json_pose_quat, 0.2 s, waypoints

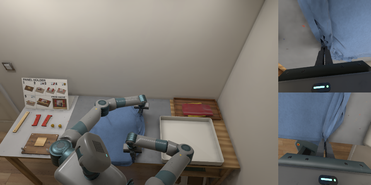R 407 2 48, 2 -4 -100, 44 -90 5, 6. L 835 179 35, 27 16 -95, -45 89 3, 4. Base. Camera -122 -322 1349, 62 34 -70, 49 -87 2
{"right": {"position": [0.407, 0.002, 0.048], "rotation": [0.022, 0.974, 0.227, 0.005], "gripper": 0.006}, "left": {"position": [0.835, 0.179, 0.035], "rotation": [0.151, -0.224, 0.962, 0.048], "gripper": 0.004}, "base": [0.000, 0.000, 0.000]}

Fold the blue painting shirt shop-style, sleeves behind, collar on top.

{"right": {"position": [0.404, 0.003, 0.053], "rotation": [0.034, 0.973, 0.227, 0.007], "gripper": 0.004}, "left": {"position": [0.833, 0.181, 0.057], "rotation": [0.154, -0.225, 0.962, 0.020], "gripper": 0.003}}
